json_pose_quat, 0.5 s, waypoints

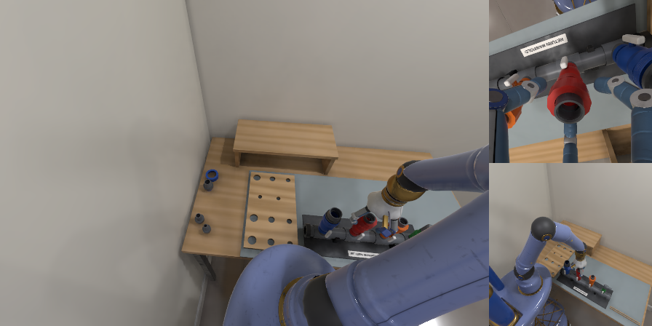R 333 -213 187, 1 -1 -100, 74 67 0, 64, tips 0 -41 147, 35 20 147, -34 20 146. Base. Camera 15 158 842, 61 6 -79, 10 -100 0
{"arm": {"position": [0.333, -0.213, 0.187], "rotation": [0.007, 0.408, 0.913, -0.003], "gripper": 0.064, "thumb": [0.000, -0.041, 0.147], "index": [0.035, 0.020, 0.147], "middle": [-0.034, 0.020, 0.146]}, "base": [0.000, 0.000, 0.000]}

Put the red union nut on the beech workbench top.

{"arm": {"position": [0.333, -0.213, 0.188], "rotation": [0.005, 0.828, 0.561, 0.000], "gripper": 0.065, "index": [0.035, 0.020, 0.146], "middle": [-0.035, 0.020, 0.146]}}
